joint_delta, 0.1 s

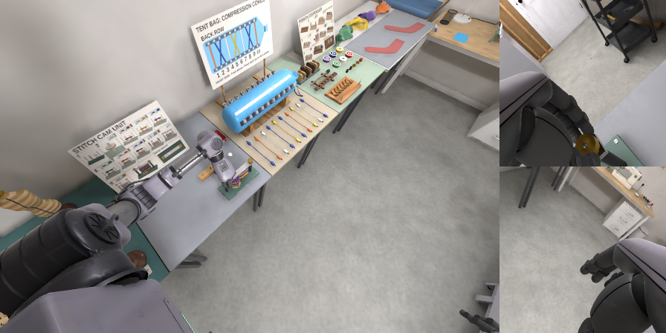R joints -8 58 125 40 -69 32, 455 -425 328, 0 0 -100, 100 0 0, 96, tips 15 -12 123, 26 105 124, 5 106 125, -16 106 122, -40 102 103. L joints 2 33 94 70 -100 -94, 360 366 127, 0 0 -100, 19 98 0, 18, tips 15 -29 124, 22 -61 125, 5 -62 125, -12 -43 56, -28 -40 51. Torso joints 802. Base. Head 45 62. Camera 205 46 916, 33 33 -88, 71 -71 0

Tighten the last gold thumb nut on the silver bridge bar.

R501501499501501500500 L519485485483466465485t500483495i499509497m500508497r500500500l500501501 B500500500 E501499
